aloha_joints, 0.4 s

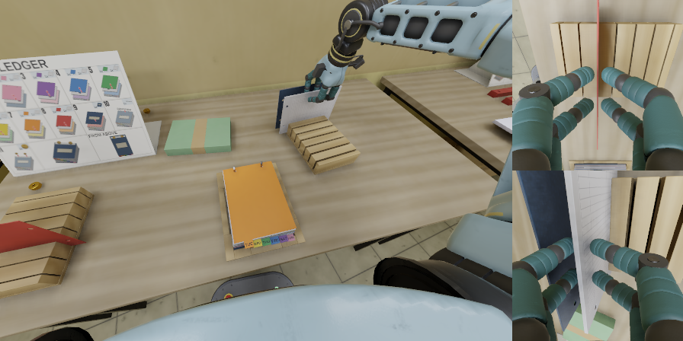R joints -49 137 46 80 -64 66 16, 603 -293 141, 31 5 -95, -94 -15 -32, 12, tips 18 -27 131, 19 1 127, -19 2 127, -19 -26 132. L joints 44 123 -34 110 -63 95 2, 295 501 178, 0 -1 -100, 100 4 0, 6, tips 18 11 131, 19 -11 131, -19 -12 131, -19 12 131. Torso joints 605. Base. Camera 125 -12 446, 58 -11 -80, -18 -98 0
[0.770, 2.150, -0.594, 1.912, -1.095, 1.664, 0.034, 0.05, 0.018, 0.011, 0.131, 0.019, -0.011, 0.131, -0.019, -0.012, 0.131, -0.019, 0.012, 0.131, -0.846, 2.399, 0.801, 1.398, -1.114, 1.145, 0.285, 0.11, 0.018, -0.027, 0.131, 0.019, 0.001, 0.127, -0.019, 0.002, 0.127, -0.019, -0.026, 0.132, 0.605, 0.000, 0.000, 0.000]

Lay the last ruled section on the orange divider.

[0.770, 2.150, -0.595, 1.912, -1.095, 1.664, 0.034, 0.06, 0.018, 0.011, 0.131, 0.019, -0.011, 0.131, -0.019, -0.012, 0.131, -0.019, 0.012, 0.131, -0.848, 2.397, 0.798, 1.403, -1.116, 1.138, 0.286, 0.02, 0.018, -0.018, 0.131, 0.019, -0.003, 0.124, -0.019, -0.003, 0.123, -0.019, -0.018, 0.132, 0.605, 0.000, 0.000, 0.000]
